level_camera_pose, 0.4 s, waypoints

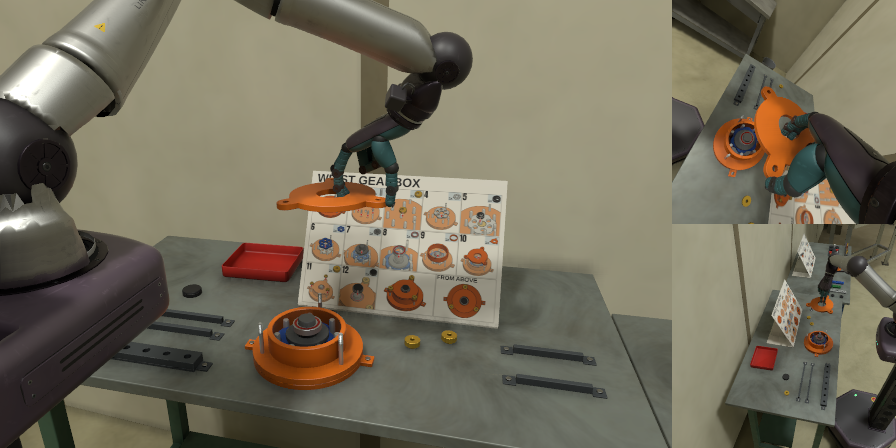R 45 266 807, 1 100 0, -87 1 50, 68, tips 16 5 125, 24 88 125, 7 89 125, -10 43 56, -22 41 51. Base. Camera 586, -1 36 93, 100 1 0
R511566452501600500413501550068t500500500i500500500m500500500r500500500l500500500 B500500500

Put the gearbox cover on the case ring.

R512566452500600500413500550054t503540493i499477498m499484498 B493510500
